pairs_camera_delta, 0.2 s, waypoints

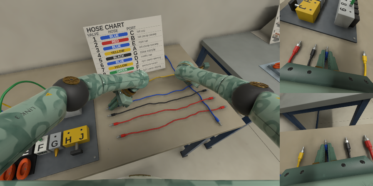R 337 -67 755, 64 16 75, 45 72 -53, 11. L -143 69 654, -67 62 42, -34 -75 56, 11. Base. Head 0 53. Camera 582, 0 -60 -80

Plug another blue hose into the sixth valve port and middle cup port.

R: position x=-1 y=-6 z=-9 rotation rx=+0.0 ry=-0.7 rz=-0.1 grip=-11 | L: position x=+0 y=-7 z=-10 rotation rx=+0.0 ry=+0.4 rz=-0.3 grip=-11 | base forward=+0 left=+0 turn_left=+0.0
